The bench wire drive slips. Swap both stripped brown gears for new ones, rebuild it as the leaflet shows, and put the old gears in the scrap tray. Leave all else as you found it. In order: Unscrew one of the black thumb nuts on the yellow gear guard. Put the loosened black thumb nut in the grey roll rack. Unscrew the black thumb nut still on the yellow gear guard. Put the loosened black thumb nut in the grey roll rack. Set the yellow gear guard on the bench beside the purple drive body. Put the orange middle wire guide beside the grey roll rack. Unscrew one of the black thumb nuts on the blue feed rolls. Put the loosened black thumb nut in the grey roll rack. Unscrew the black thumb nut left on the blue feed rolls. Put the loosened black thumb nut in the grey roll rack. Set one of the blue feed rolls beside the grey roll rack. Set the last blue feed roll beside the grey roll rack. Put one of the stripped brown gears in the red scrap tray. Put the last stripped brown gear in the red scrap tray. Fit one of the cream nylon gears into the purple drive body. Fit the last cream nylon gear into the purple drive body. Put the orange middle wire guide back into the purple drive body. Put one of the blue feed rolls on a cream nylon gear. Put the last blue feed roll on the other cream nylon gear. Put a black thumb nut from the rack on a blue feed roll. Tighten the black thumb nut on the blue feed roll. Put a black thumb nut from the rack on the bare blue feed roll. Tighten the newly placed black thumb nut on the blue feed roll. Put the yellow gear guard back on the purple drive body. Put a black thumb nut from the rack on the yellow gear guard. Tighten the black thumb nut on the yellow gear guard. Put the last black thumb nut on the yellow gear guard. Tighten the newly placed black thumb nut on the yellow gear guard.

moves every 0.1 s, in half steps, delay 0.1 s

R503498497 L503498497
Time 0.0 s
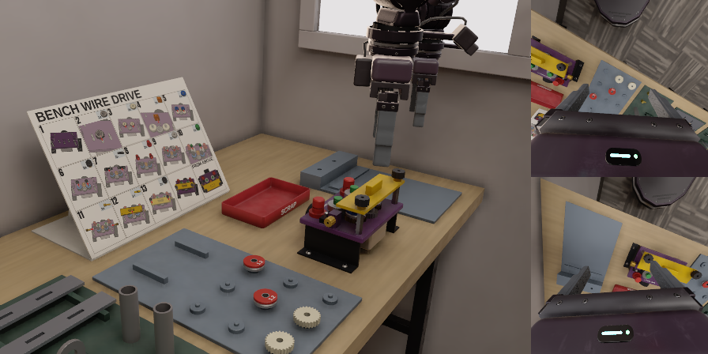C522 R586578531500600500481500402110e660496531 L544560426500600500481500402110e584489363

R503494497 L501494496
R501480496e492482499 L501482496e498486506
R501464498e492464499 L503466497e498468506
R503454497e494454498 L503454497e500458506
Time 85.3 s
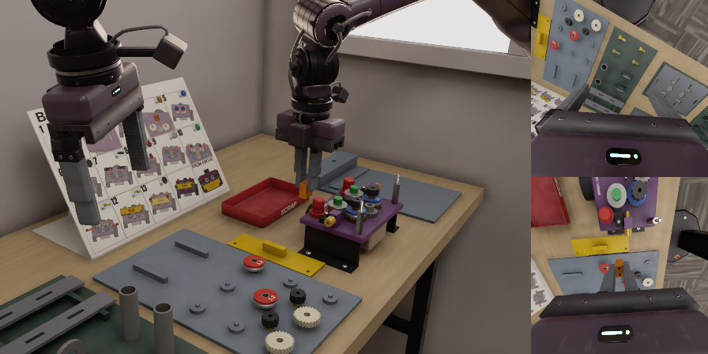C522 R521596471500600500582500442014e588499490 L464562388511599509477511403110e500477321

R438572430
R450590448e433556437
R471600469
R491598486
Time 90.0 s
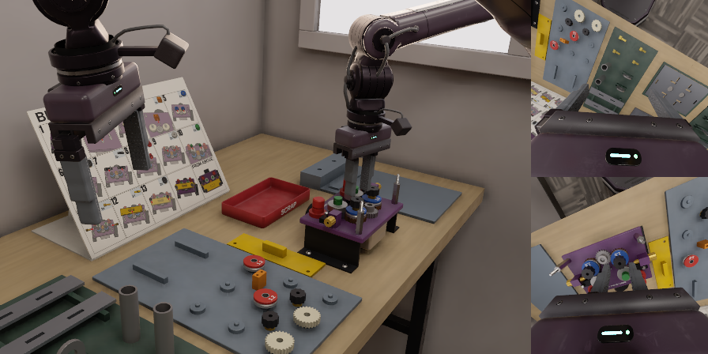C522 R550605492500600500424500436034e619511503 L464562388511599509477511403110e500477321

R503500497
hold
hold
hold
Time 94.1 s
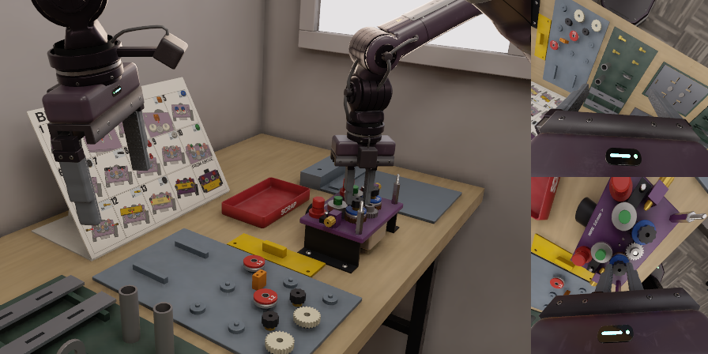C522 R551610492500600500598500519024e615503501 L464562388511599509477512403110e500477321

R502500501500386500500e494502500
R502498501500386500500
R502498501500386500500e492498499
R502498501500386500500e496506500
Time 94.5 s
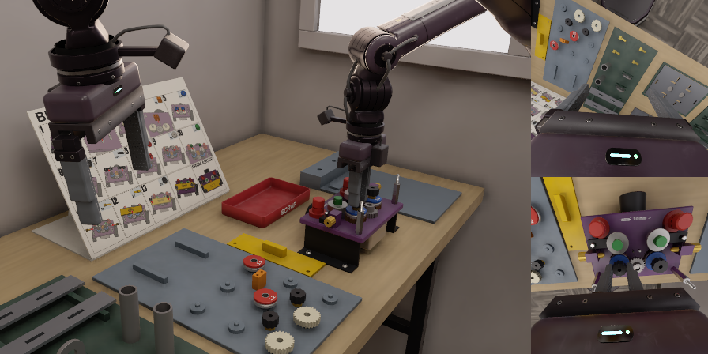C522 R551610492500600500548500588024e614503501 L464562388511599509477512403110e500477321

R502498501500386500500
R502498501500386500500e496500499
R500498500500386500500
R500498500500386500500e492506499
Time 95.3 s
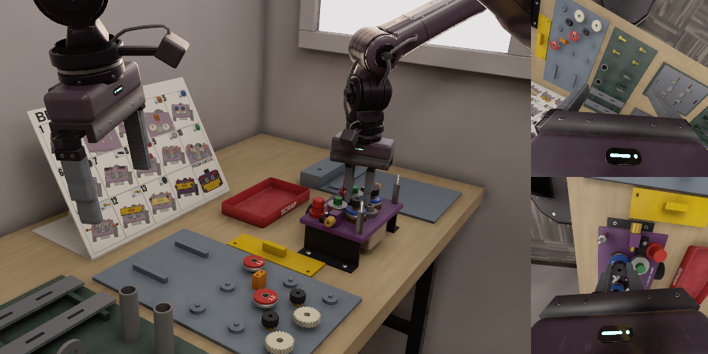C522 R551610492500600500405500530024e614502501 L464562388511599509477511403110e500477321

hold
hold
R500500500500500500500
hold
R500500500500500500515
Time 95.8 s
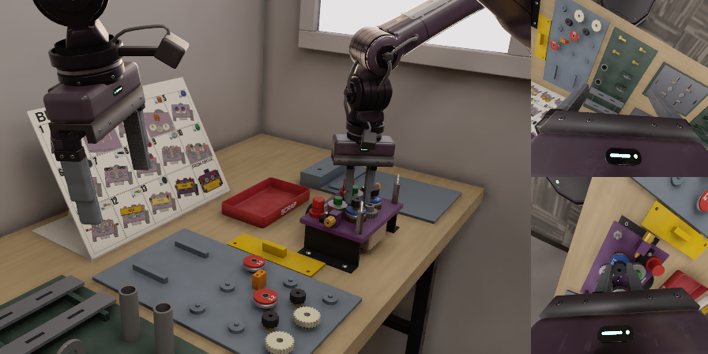C522 R551610492500600500400500501024e613501501 L464562388511599509477511403110e500477321

R500500500500502500510
R500500500500506500500
R500500500500510500500
R503500499498520499500
R503498497500554500500
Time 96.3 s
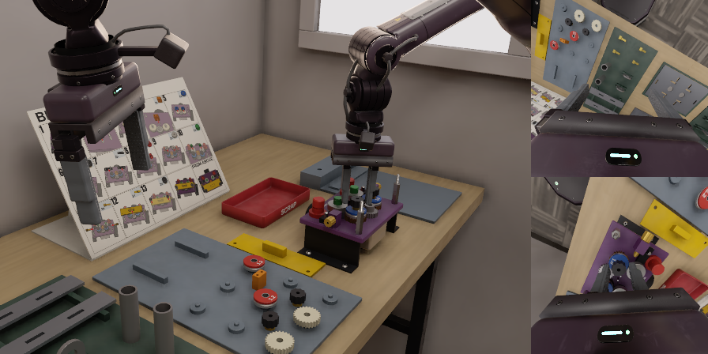C522 R551611492500600500400500504034e613501501 L464562388511599509477511403110e500477321

R503498499500592500500
R504498500500608500500e501518503
R503498499500612500500
R501498498500612500500
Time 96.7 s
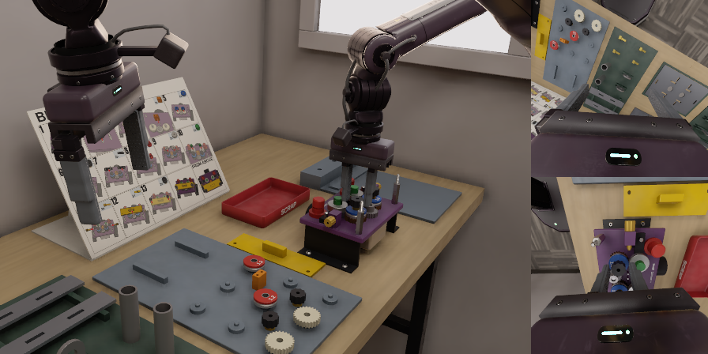C522 R551610492500600500420500560034e615504502 L464562388511599509477511403110e500476321

R503498499500610500500
R503498499502610501500e502514501
R503498499502612501500
R503498499500612500500
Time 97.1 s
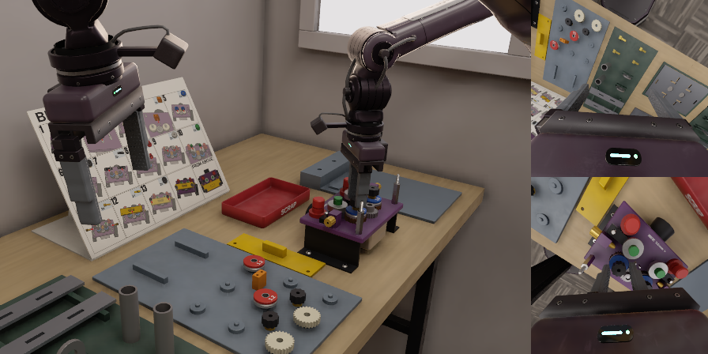C522 R551610492500600500494500600034e617508502 L464562388511599509477511403110e500477321

R503498497500610500500
R501500498500610500500
R501500498500612500500e496514500
R501500498500612500500
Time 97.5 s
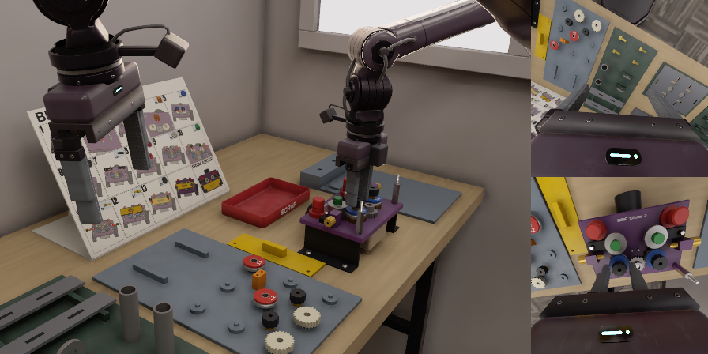C522 R551610492500600500579500561034e618513502 L464562388511599509477511403110e500477321

R501498498500610500500
R503498499500610500500e498510499
R502498501500612500500
R503498499500612500500
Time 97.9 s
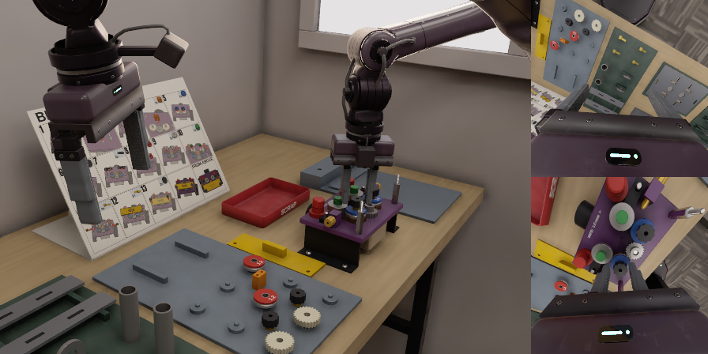C522 R551610492500600500600500491034e619515503 L464562388511599509477511403110e500477321

R503500499500610500500
R503500499500610500500
R503498497500612500500e492502499
R501498498500612500500e487492499
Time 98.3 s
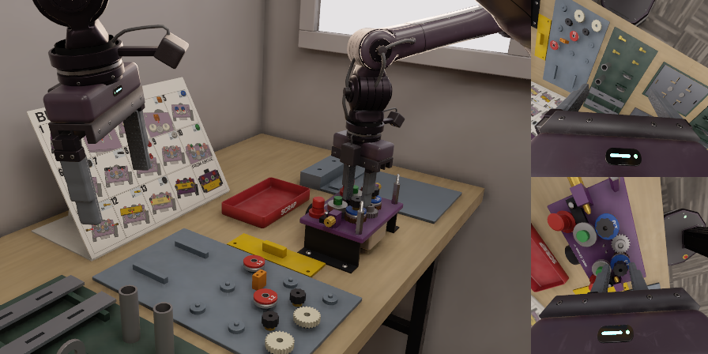C522 R551610492500600500558500419034e620518502 L464562388511599509477511403110e500477321

R501498498500610500500
R503500497500610500500e492502499
R503500497500612500500e487494499
R501498498500612500500
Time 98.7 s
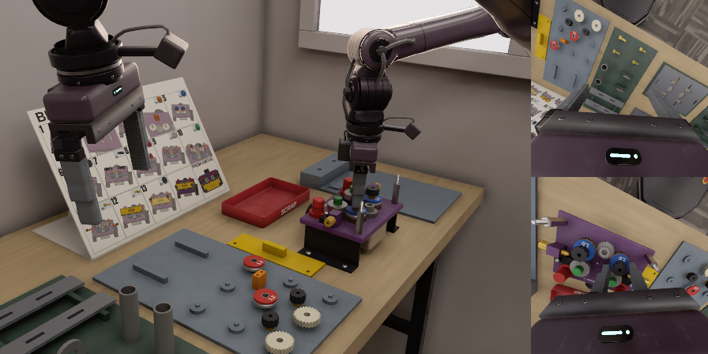C522 R551611492500600500476500403034e620518502 L464562388511599509477511403110e500477321

R503498499500602500500
R502498501500564500500
hold
hold
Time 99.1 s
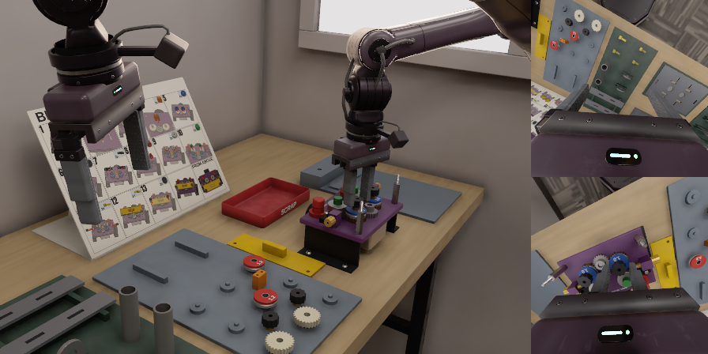C522 R551610492500600500419500441034e620519502 L464562388511599509477511403110e500477321

hold
R503498499500498500486
R503498499500496500500
R503498499500492500500
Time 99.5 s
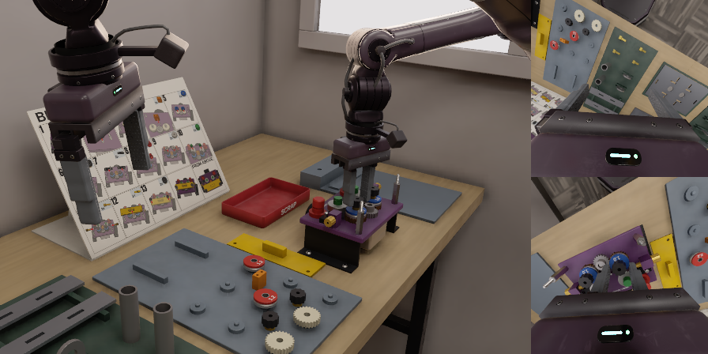C522 R551610492500600500419500441034e620519502 L464562388511599509477511403110e500477321

R503498499500482500500
R503498499500446500500e494488500
R503498499500408500500
R503498499500390500500
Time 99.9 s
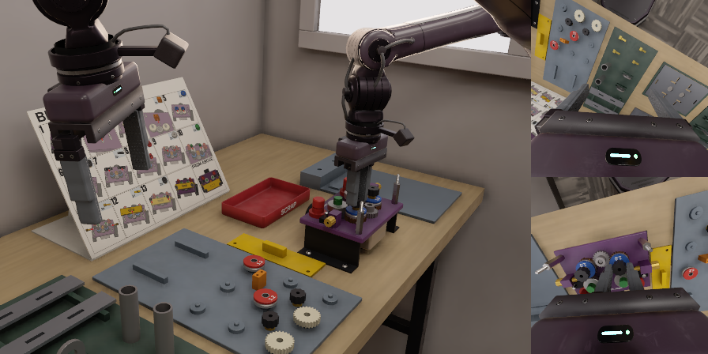C522 R551610492500600500441500420025e620518502 L464562388511599509477511403110e500477321

R503498499500388500500
R504498500500390500500e494486500
R504498500500390500500
R504498500500388500500e492482499
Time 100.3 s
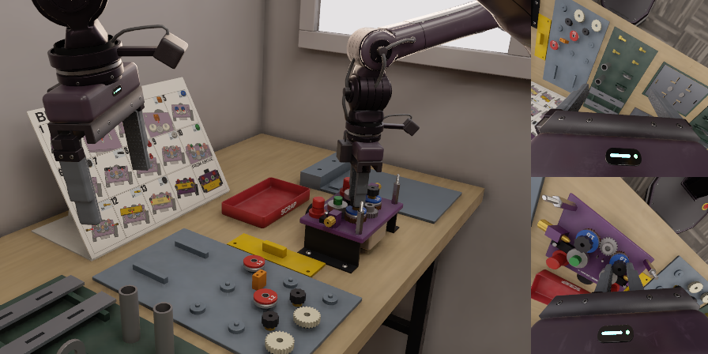C522 R551610492500600500522500402025e619515503 L464562388511599509477511403110e500477321

R504498500500388500500
R503498499500388500500
R502498501500390500500
R502498501500390500500e489482500
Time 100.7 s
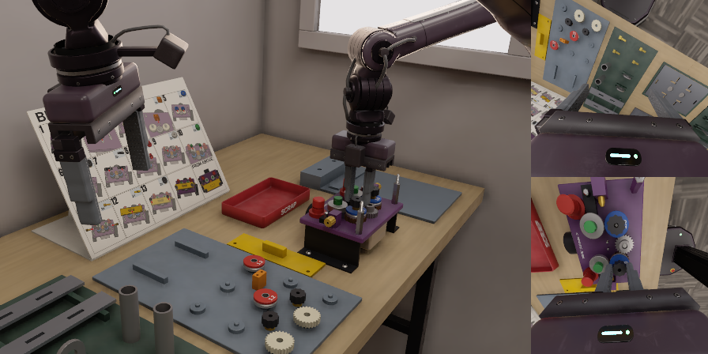C522 R551610492500600500589500453024e618512502 L464562388511599509477511403110e500477321

R502498501500388500500
R502498501500388500500
R502498501500390500500e486480497
R502498501500390500500
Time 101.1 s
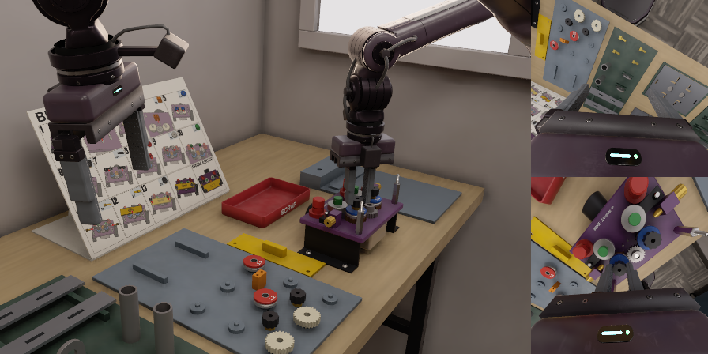C522 R551610492500600500589500546024e616507502 L464562388511599509477511403110e500477321

R502498501500388500500
R500498500500388500500
R500498500500388500500e483482495
R500498500499390502500e493490497
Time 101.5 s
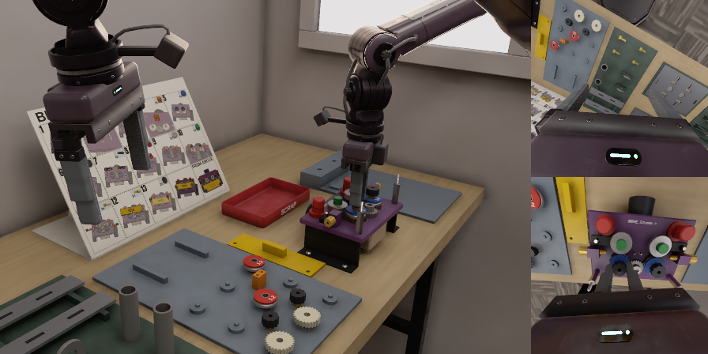C522 R551610492501600500533500594024e615505502 L464562388511599509477511403110e500477321

R500498500499390502500
R502496501500388500500e494504500
R502496501500388500500
R502496501499390502500e498496499
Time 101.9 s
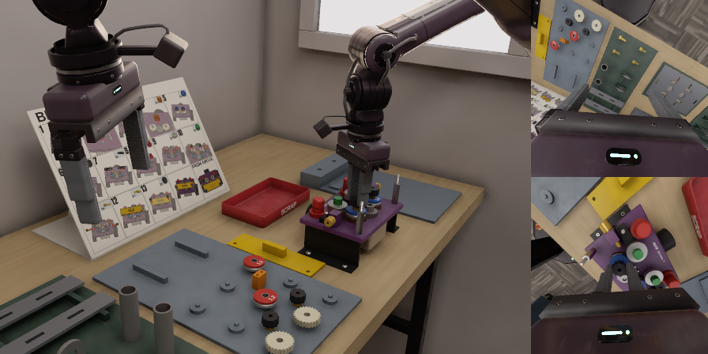C522 R551610492501600500450500587024e614503501 L464562388511599509477511403110e500477321

R502496501499388502500e496504499
R502496501500388500500
R502496501500396500500
R502496501500436500500
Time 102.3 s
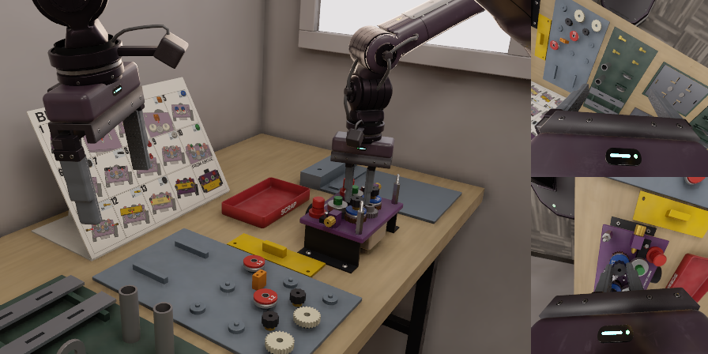C522 R551610492500600500402500519024e614502501 L464562388511599509477511403110e500477321

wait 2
R502496501500500500500
hold
R502496501500500500515
R502496501500502500510
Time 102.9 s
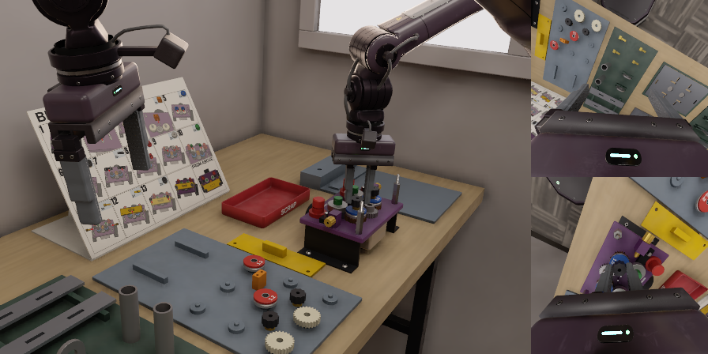C522 R551610492500600500400500501024e614501501 L464562388511599509477511403110e500477321

R501496503500506500500
R502498501500510500500
R503500499500518500500
R503500497500554500500
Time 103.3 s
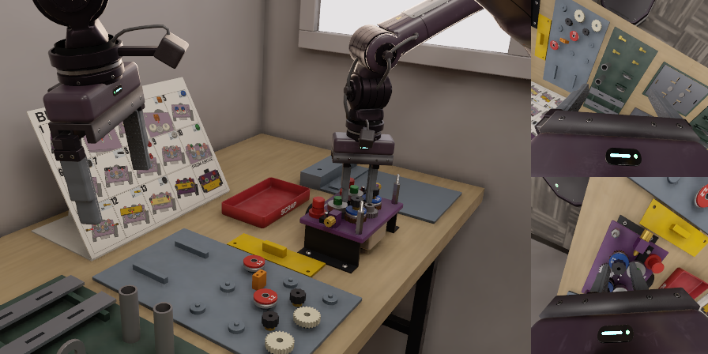C522 R551610492500600500400500506034e614501501 L464562388511599509477511403110e500477321

R503500497500592500500
R501500498500608500500
R503498499500612500500
R503498499500612500500e502514501
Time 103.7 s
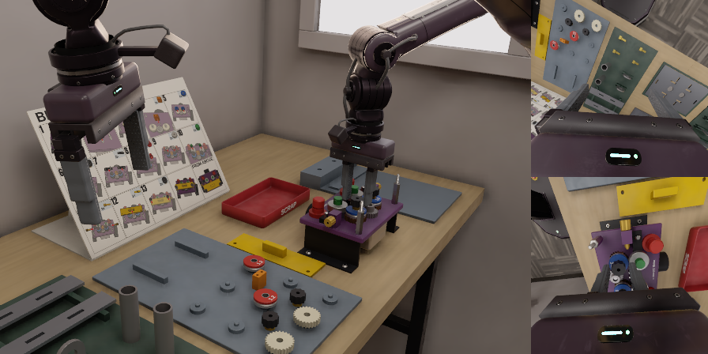C522 R551610492500600500427500569034e616505502 L464562388511599509477511403110e500477321

R503498497500610500500
R503498497500610500500
R503500499500612500500
R503500499500612500500e497512501
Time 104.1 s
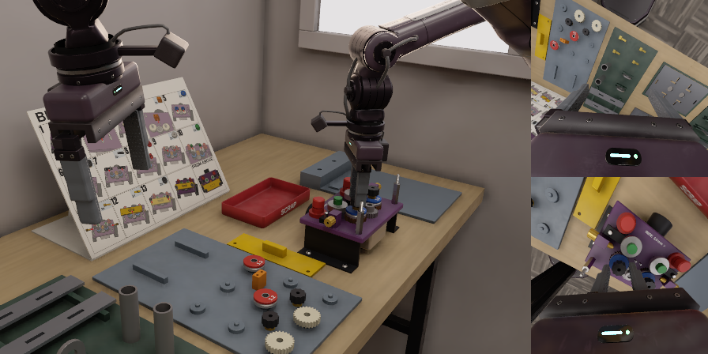C522 R551610492500600500505500600034e618509502 L464562388511599509477511403110e501478321

R501498498500610500500
R499498497500610500500
R501500498500610500500
R501498498500612500500
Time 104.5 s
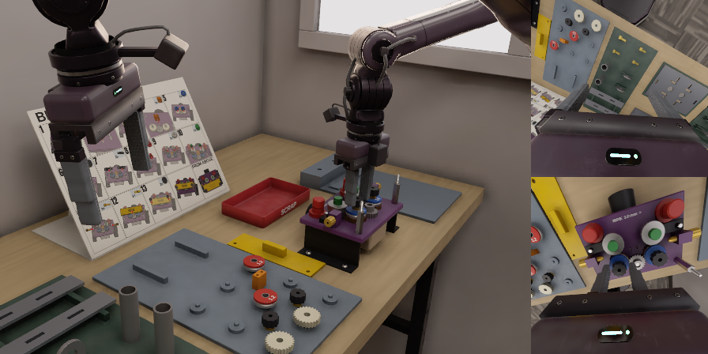C522 R551610492500600500579500562034e618512503 L464562388511599509477511403110e500476321

R504500500501612498500
R502500501500610500500e498512499
R501498498500610500500
R501498498500612500500
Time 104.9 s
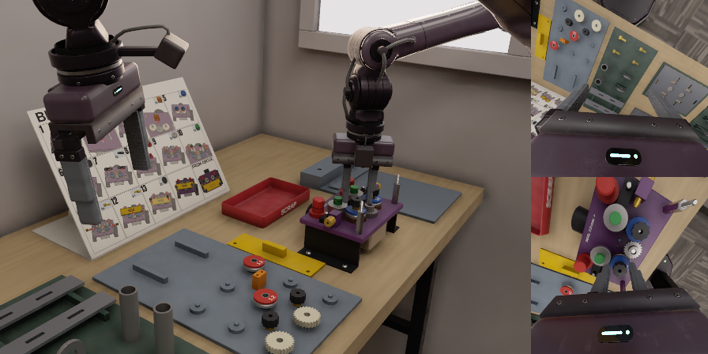C522 R551610492500600500598500481034e620515503 L464562388511599509477511403110e500477321

R501500498500612500500e498508499
R503500499500610500500
R503498499500610500500e494498500
R503498499500612500500
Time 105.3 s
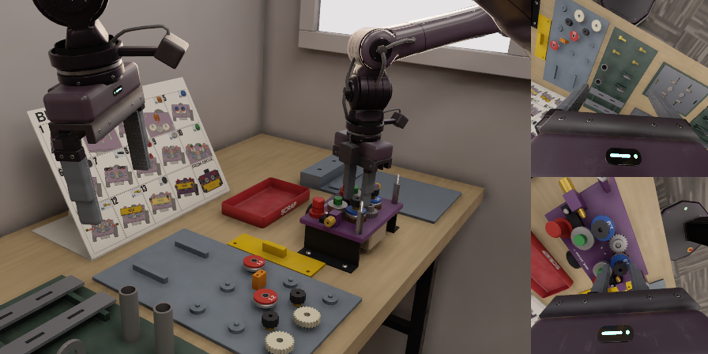C522 R551610492500600500549500413034e620518503 L464562388511599509477511403110e500477321

R501498498500612500500e490506498
R503500497500612500500e492498499
R501498498500610500500
R503498499500610500500e492504499
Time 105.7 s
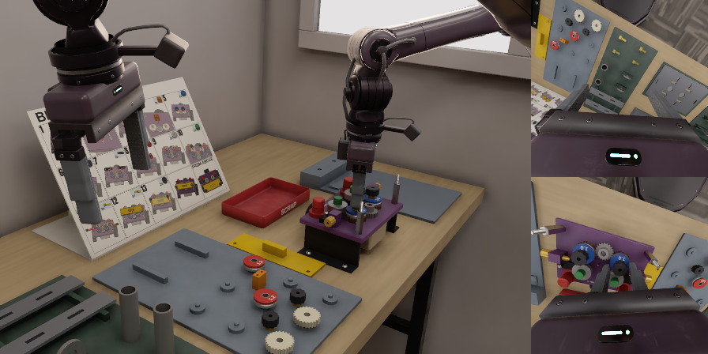C522 R551610492500600500466500406034e620517502 L464562388511599509477511403110e500477321

R503498497500604500500
R501496498500564500500
hold
R503500499500502500500
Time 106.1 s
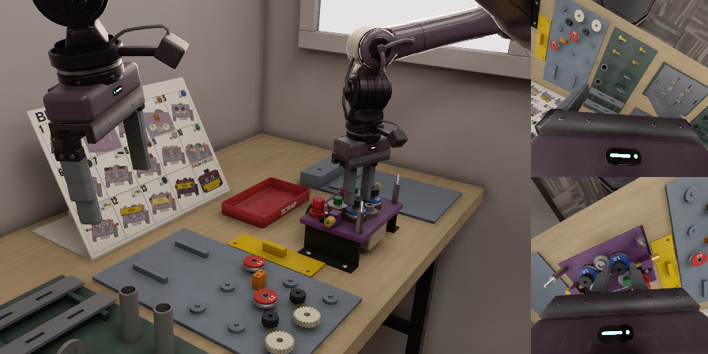C522 R551610492500600500418500442034e620519502 L464562388511599509477511403110e500477321

hold
R503498499500500500486
R503498499500498500500
R503500499499496502500
R503500499500492500500
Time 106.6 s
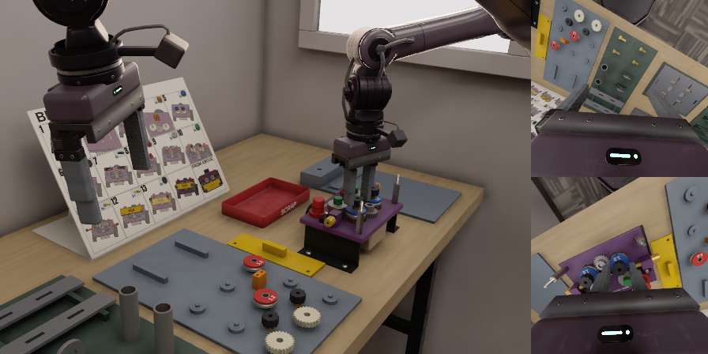C522 R551610492500600500419500441034e620519502 L464562388511599509477511403110e500477321

R503498497500482500500
R503498499500446500500
R503498499500408500500
R503496499500392500500e487486499
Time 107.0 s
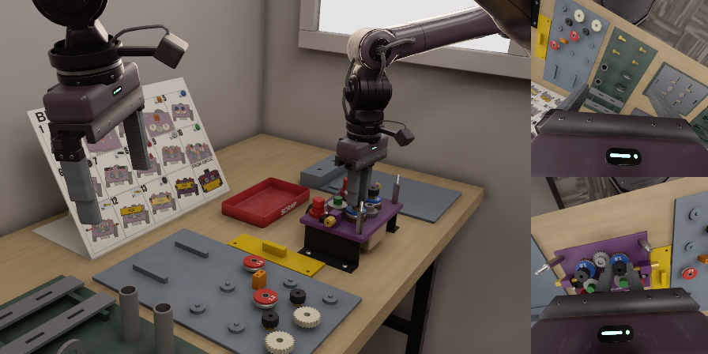C522 R551610492500600500441500420025e620518502 L464562388511599509477511403110e500477321

R502496501500388500500
R502496501502388501500
R503496499502390501500e489482500
R503496499500390500500
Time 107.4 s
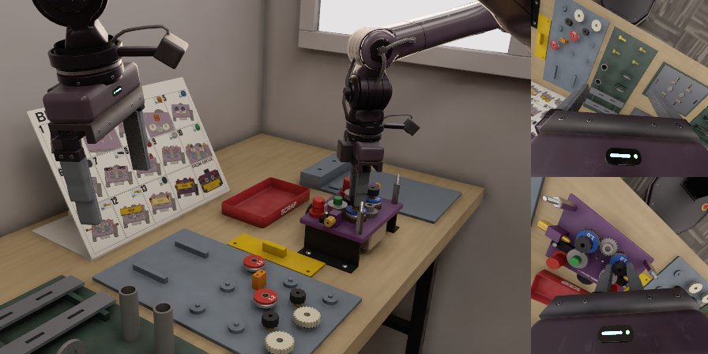C522 R551610492500600500522500402025e619516503 L464562388511599509477511403110e500477321

R502496501500388500500
R502496501500388500500
R500496500500388500500e486482499
R501496503500390500500
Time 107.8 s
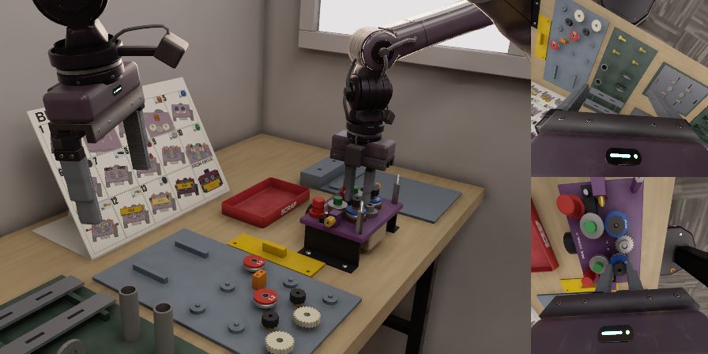C522 R551610492500600500588500453024e619513503 L464562388511599509477511403110e500477321

R501498503500390500500
R502498501500390500500e486482497
R502498501500388500500
R502496501500388500500
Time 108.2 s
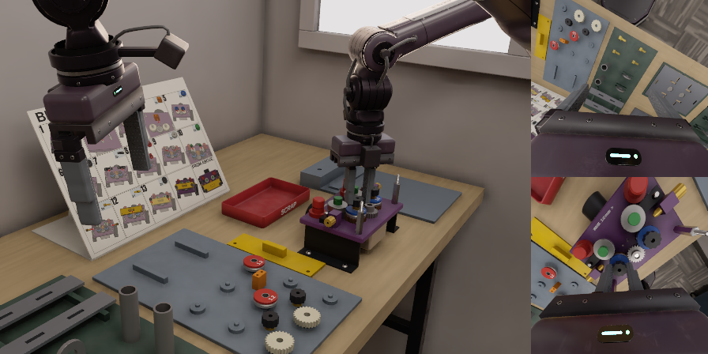C522 R551610492500600500593500536024e617508502 L464562388511599509477511403110e500477321

R502496501500390500500
R502496501500388500500e484480496
R502496501499388502500
R502496501499388502500
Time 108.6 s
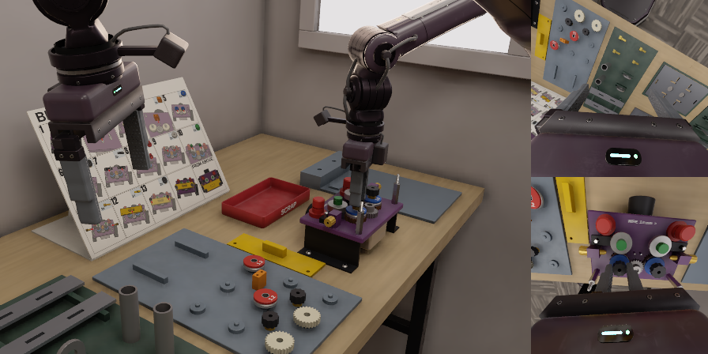C522 R551610492501600500533500594024e615505502 L464562388511599509477511403110e500477321

R500496500500390500500e492498499
R500496500500390500500
R500496500499388502500e498498499
R500496500499388502500
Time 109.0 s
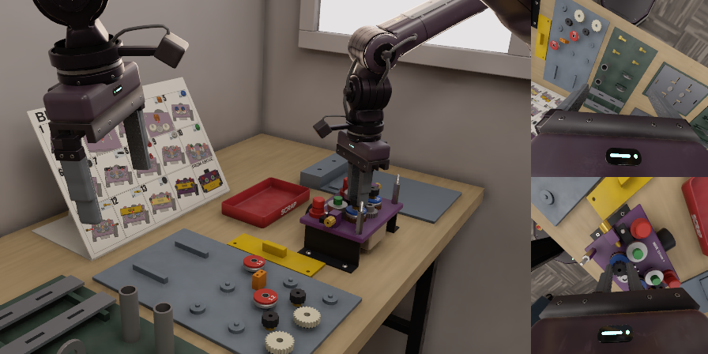C522 R551610492501600500450500587024e614503501 L464562388511599509477511403110e500476321

R500496500500388500500e497506501
R500496500500388500500
R500496500500398500500
R500496500500438500500
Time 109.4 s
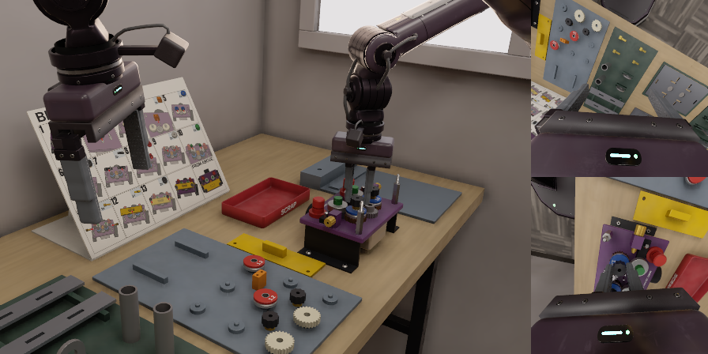C522 R551610492500600500402500519024e614503501 L464562388511599509477511403110e500476321

R500496500500478500500
hold
hold
R500496500500504500514
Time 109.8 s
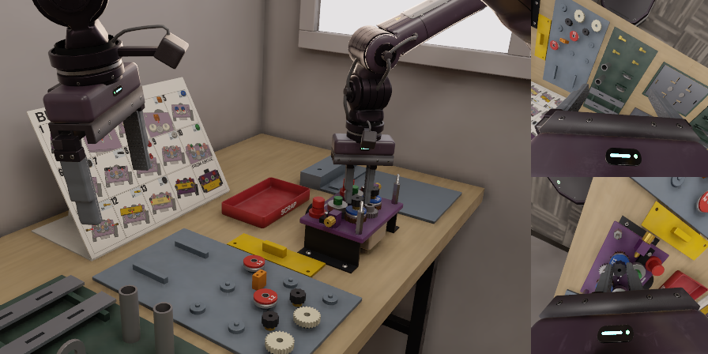C522 R551610492501600500400501500024e614501501 L464562388511599509477511403110e500476321

R501496498500506500510
R500496500499508502500
R503498499500518500500
R503500497500558500500
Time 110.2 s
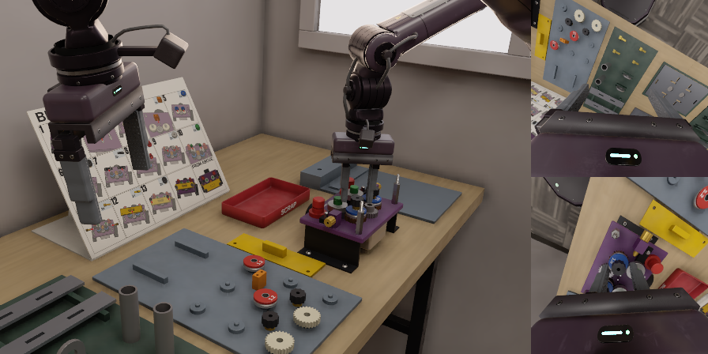C522 R551610492500600500400500506034e614501501 L464562388511599509477511403110e500476321

R503498499500596500500
R504498500500610500500
R503500499500612500500
R503500499500614500500e500516500
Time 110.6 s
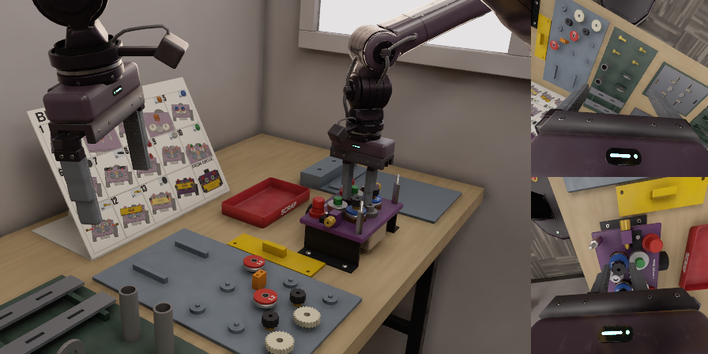C522 R551610492500600500436500577034e616506502 L464562388511599509477511403110e500476321

R501498498500614500500
R501496498500614500500
R501498498500614500500
R503502499500614500500e499516502
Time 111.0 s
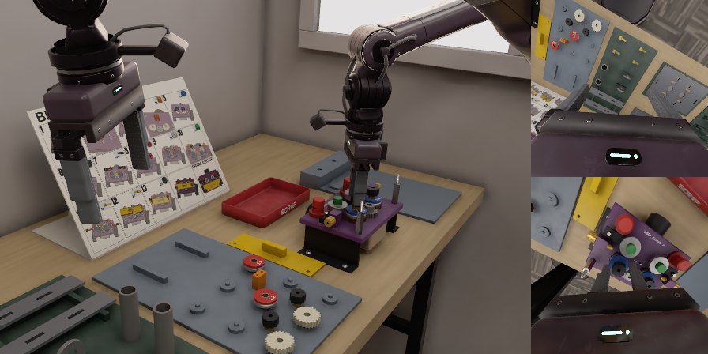C522 R551610492500600500519500598034e618510502 L464562388511599509477512403110e500477321

R503500499500614500500
R503498499500614500500
R504500500500614500500
R503498499500612500500e494510500
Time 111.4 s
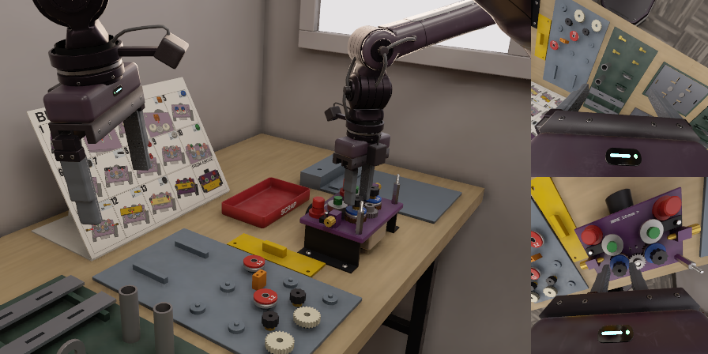C522 R551610492500600500582500557034e619513503 L464562388511599509477511403110e500477321

R503498499500604500500
R503498499500566500500
R503500499
hold
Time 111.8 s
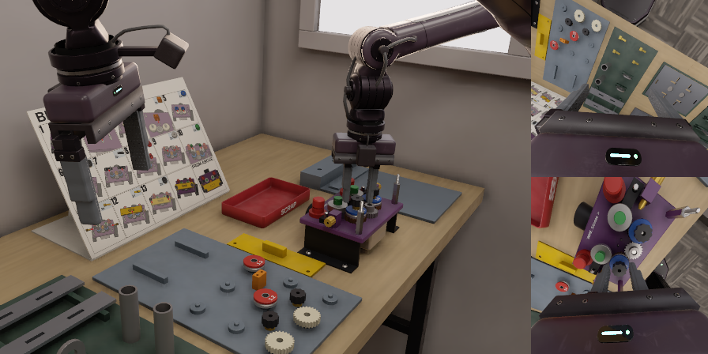C522 R551610492500600500600500499034e620515503 L464562388511599509477511403110e500477321

hold
R503498499500498500486
R503498499500496500500
R503498497500492500500
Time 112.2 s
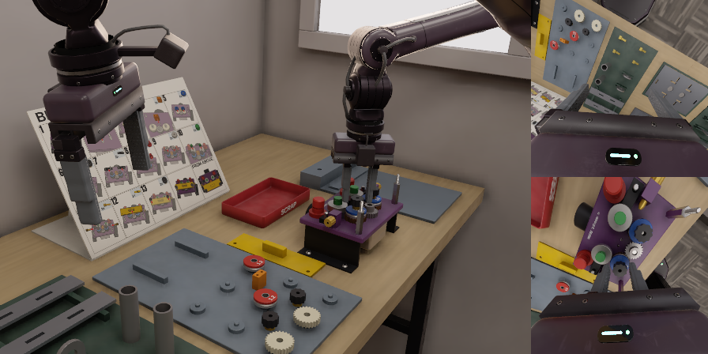C522 R551610492500600499600500500034e620515503 L464562388511599509477511403110e500477321

R501498496500482500500
R501496496500444500500
R501496496500406500500
R501496496500390500500e485484500
